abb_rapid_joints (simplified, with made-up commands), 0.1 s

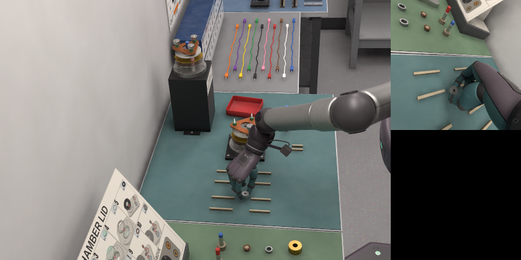R joints -55 74 -60 103 121 67 -112, 538 183 20, 0 0 -100, 62 79 0, 7, tips 15 31 124, 16 61 125, 7 44 68, -10 40 60, -21 39 55. Torso joints 752. Base. Camera 308 1378 1180, 23 -77 -60, -97 -23 -8
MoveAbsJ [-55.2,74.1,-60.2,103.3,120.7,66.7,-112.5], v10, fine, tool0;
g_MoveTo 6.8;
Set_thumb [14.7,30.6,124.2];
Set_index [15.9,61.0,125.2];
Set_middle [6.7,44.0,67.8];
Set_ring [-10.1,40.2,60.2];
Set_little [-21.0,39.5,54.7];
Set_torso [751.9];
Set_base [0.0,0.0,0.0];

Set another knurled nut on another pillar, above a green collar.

MoveAbsJ [-55.4,72.5,-61.5,103.7,118.7,67.3,-111.5], v80, fine, tool0;
g_MoveTo 0.0;
Set_thumb [16.4,42.4,121.0];
Set_index [17.4,50.2,121.6];
Set_middle [6.7,43.9,65.3];
Set_ring [-10.1,40.8,58.4];
Set_little [-21.0,40.5,53.0];
Set_base [-0.1,0.0,0.0];
